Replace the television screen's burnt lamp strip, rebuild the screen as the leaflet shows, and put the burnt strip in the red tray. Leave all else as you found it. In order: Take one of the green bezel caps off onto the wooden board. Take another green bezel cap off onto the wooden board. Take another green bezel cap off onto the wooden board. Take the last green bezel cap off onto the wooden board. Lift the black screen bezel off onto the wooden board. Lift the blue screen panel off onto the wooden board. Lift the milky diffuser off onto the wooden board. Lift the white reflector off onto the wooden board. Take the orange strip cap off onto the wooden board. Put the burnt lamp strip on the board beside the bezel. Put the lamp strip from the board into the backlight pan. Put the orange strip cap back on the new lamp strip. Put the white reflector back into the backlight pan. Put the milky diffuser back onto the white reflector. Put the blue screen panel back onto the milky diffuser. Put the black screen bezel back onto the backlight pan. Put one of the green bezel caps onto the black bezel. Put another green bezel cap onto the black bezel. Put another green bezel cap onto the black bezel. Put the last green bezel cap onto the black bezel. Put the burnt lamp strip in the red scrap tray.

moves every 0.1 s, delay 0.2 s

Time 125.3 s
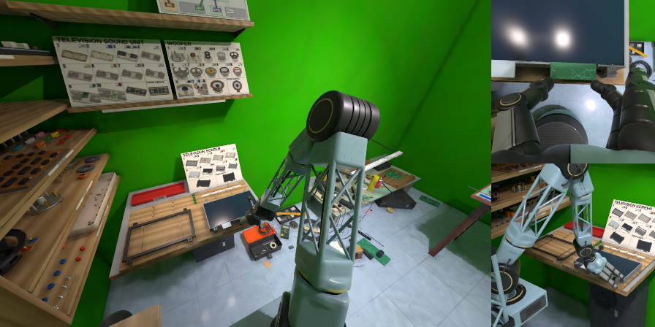C532 R504693409480585549592499539067t500453675i530605672m500543677r470595676e551528346

Rt500511499m500488498r500501500
Rt500511499m500489499r500499500
Rt500509499
Rr500499501
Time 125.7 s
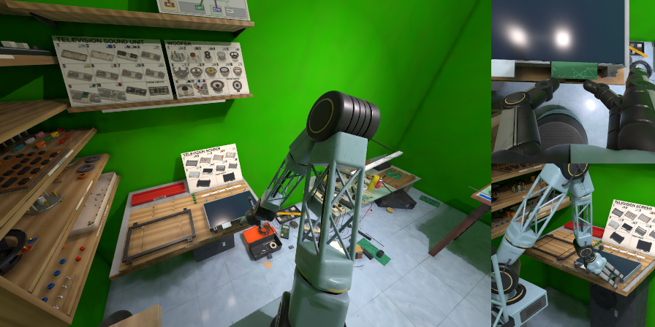C532 R504693409480585549592499540039t500463675i530606672m500526675r470596676e552528347

Ri500502499
hold
Rr500499500
hold
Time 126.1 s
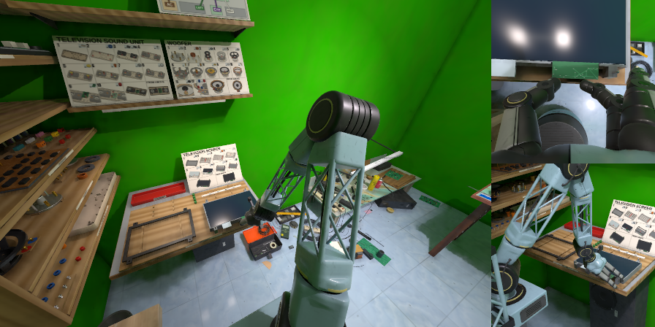C532 R504693409480585549592499540034t500465675i530607671m500522675r470595676e552528347

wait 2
R500500500500500500500
hold
Rt500511498m500494499
Rm500493499
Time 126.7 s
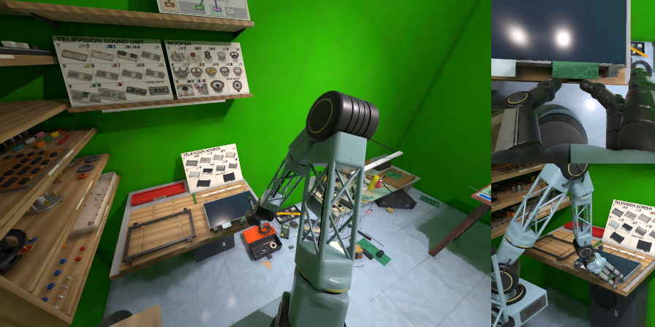C532 R504694409480585549592498540030t500469674i530608670m500522675r470595676e551528347

Rt500508499m500493499
Rt500504500i500501499m500497500r500501500
Rt500491502i500506496m500511503r500510495
Rt500474503i500509493m500530504r500520489
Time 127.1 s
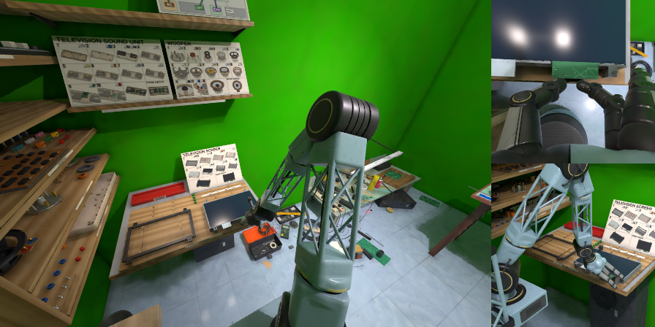C532 R504694409480585549592499540015t500477673i530608670m500515674r470595676e551528347

Rt500466502i500510493m500538503r500519489
Rt500469501i500509493m500529501r500516489
Ri500509492r500512490
Rt500492500
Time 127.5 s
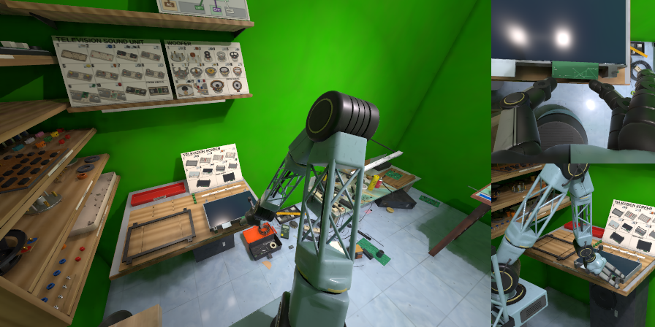C532 R504694409480585549592499540071t500452676i530617664m500546679r470614666e551528347

Rt500499500i500504496r500505495
Ri500503497
Ri500503497
Rt500501500r500501500
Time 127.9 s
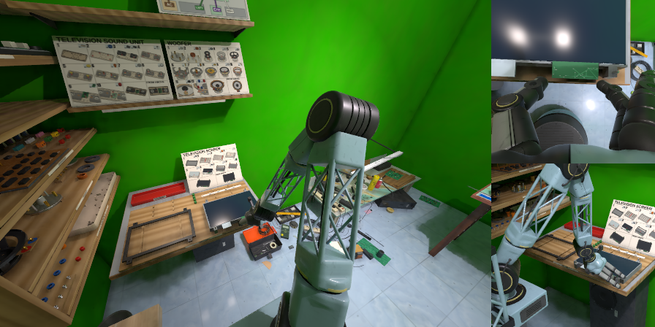C532 R504694409480585549592499540092t500441676i530620661m500556678r470624657e551528347

Ri500503497
Ri500503497
Ri500503497
R500500502i500503497
R500501505
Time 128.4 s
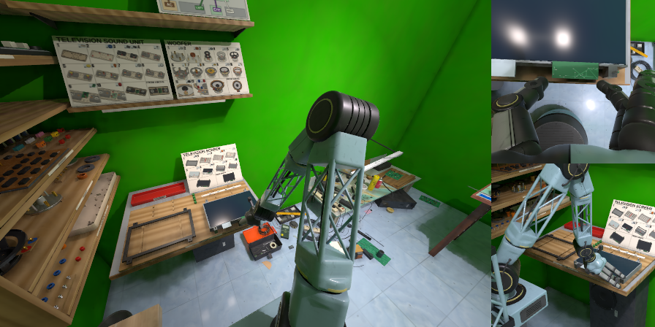C532 R504694409480585549592499540092t500441676i530617663m500556678r470625657e551528347

R499501507i500505496
R499501507
R499501506i500506495
R499501504i500505496
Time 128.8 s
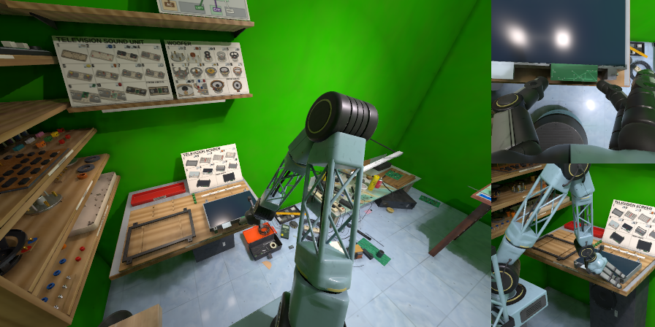C532 R503694410480585549592499540091t500441676i530616664m500556678r470625657e551528347

R499501502i500504496
R499501501501500500500i500503497
Rm500501500
hold
